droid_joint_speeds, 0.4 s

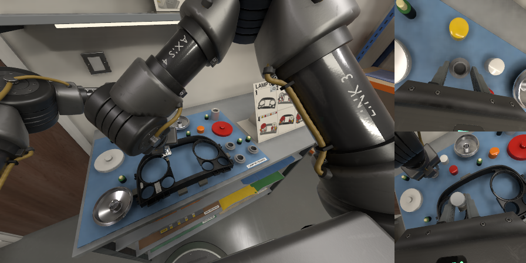R joints 134 -13 -111 118 -69 -2 44, 469 20 173, 60 -5 -80, -9 -100 -1, 25. L joints 105 4 -120 74 -68 2 5, 662 126 42, 31 14 -94, 42 -91 0, 50. Torso joints 668. Base. Head -14 43. Camera 128 -21 520, 71 -18 -68, -25 -97 0

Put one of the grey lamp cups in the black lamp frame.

[0.00, 0.00, 0.00, 0.00, 0.00, 0.00, 0.00, 1.00, 0.00, 0.00, 0.00, 0.01, 0.00, -0.01, 0.01, 0.90, -0.001, 0.000, 0.000, 0.000, 0.00, 0.00]
